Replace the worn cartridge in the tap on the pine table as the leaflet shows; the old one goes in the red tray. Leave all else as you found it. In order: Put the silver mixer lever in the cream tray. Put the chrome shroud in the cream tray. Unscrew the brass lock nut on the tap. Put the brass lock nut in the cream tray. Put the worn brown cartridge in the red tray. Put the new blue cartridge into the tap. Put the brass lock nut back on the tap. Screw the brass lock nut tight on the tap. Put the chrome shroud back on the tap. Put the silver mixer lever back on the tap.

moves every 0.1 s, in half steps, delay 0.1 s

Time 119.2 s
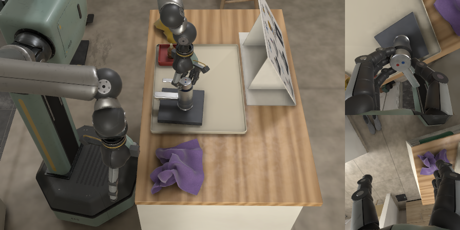C553 R461745391500600500521500598126t500425645i523574647m500574647r477574647e389669411 L505785504500600500437500422041t500526645i523477646m500467647r477483645e482688572

Lt500503500i500496500m500496500r500495500
Lt500509500i500490500m500493500r500486501
Lt500514500i500486500m500491499r500480501
L498498501i500487500m500491499r500482501
Lm500495500r500490501
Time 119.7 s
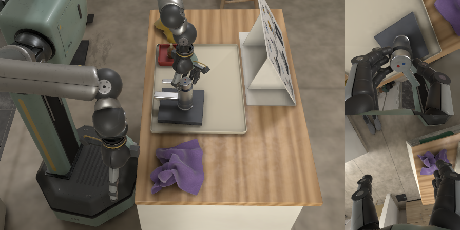C553 R461745391500600500521500598126t500425645i523574647m500574647r477574647e389669411 L505785504500600500437500422053t500532644i523469646m500462647r477471646e482688572

Lm500499500
Lm500501500
Lt500501501m500503500
Lm500503500
Lm500503500
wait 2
L497484503i500500501
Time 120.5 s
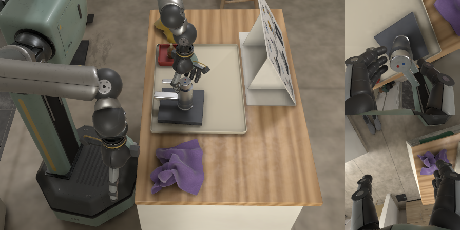C553 R461745391500600500521500598126t500425645i523574647m500574647r477574647e389669411 L505785504500600500437500422063t500541645i523461646m500460647r477461647e482688572

L497466503
L498446507
L497432515t500502500i500498500m500499500r500498500
L496432532t500505500i500495500m500495500r500495500
L493440551t500509500i500491500m500492500r500491500
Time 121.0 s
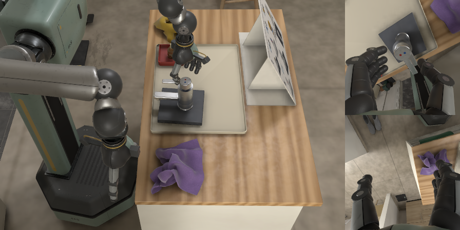C553 R461745391500600500521500598126t500425645i523574647m500574647r477574647e389669411 L505773506500600500437500422064t500541645i523460647m500460647r477460647e480683574

L490456569t500511500i500489500m500489500r500489500
L490468584t500510500i500490500m500490500r500490500
L490478593
L488482591e475472576
L489484583e469470566
